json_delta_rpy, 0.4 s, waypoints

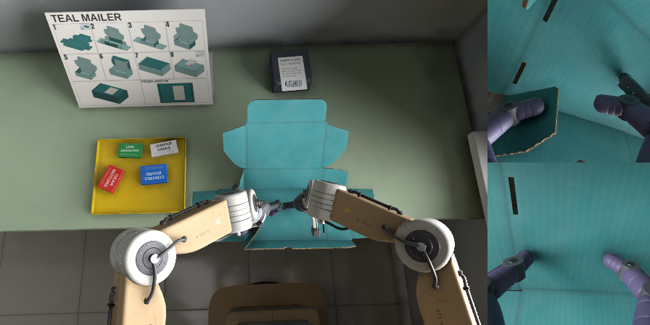R 463 -87 839, 9 1 -100, 0 100 1, 72, tips 0 -44 146, 0 44 147. L 424 35 866, -1 -25 -97, 53 -82 21, 46, tips 0 32 131, 0 -31 130. Base. Camera 264 91 1930, 30 -1 -96, -4 -100 0

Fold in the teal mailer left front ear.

{"right": {"position": {"x": -2.9, "y": -1.2, "z": -8.7}, "rotation": {"roll": -1.1, "pitch": 0.3, "yaw": 0.1}, "thumb": {"thumb_x": 0.0, "thumb_y": -0.3, "thumb_z": 0.0}, "index": {"index_x": 0.0, "index_y": 0.1, "index_z": 1.0}}, "left": {"position": {"x": -21.6, "y": -22.9, "z": -8.1}, "rotation": {"roll": 0.1, "pitch": -1.1, "yaw": -3.6}, "grip": 0.35, "thumb": {"thumb_x": 0.0, "thumb_y": -0.4, "thumb_z": -0.3}, "index": {"index_x": 0.0, "index_y": 1.2, "index_z": -0.2}}, "base": {"forward": -0.1, "left": 0.2, "turn_left": 0.0}}
